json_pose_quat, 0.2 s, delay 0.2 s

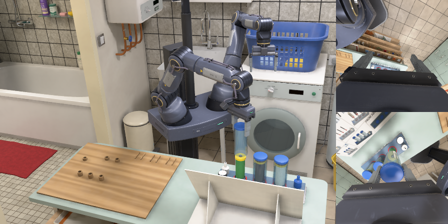R 579 -105 284, 0 0 -100, -99 -16 0, 57. L 248 281 353, 16 -11 -98, 56 83 0, 110. Base. Camera 1698 -949 1125, -80 37 -47, 46 89 -8
{"right": {"position": [0.579, -0.105, 0.284], "rotation": [0.000, -0.760, 0.650, 0.000], "gripper": 0.057}, "left": {"position": [0.248, 0.281, 0.353], "rotation": [0.096, 0.293, 0.951, -0.030], "gripper": 0.110}, "base": [0.000, 0.000, 0.000]}

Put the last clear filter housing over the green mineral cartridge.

{"right": {"position": [0.576, -0.103, 0.270], "gripper": 0.048}}
